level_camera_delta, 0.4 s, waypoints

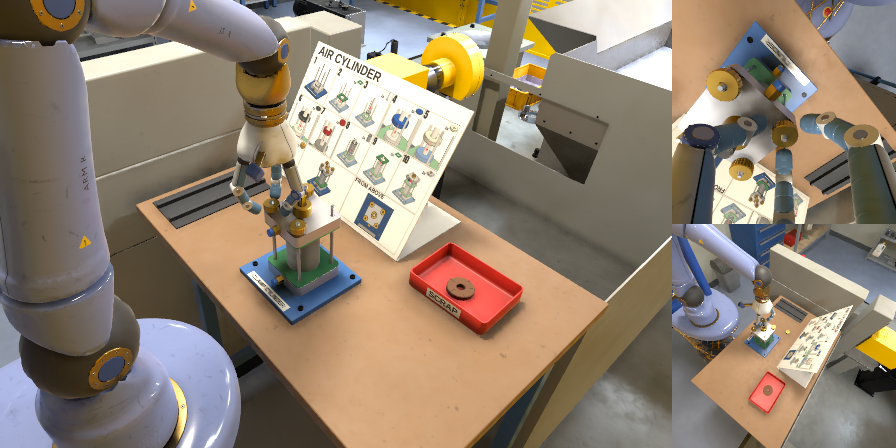R -91 483 640, 0 100 0, -82 0 57, 37, tips 0 -27 146, 23 13 146, -23 13 146. Base. Camera 646, 2 64 77, 100 -3 0

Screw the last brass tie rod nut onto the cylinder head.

R500496500500500500505t500498500i502501500m498502500 B500500500
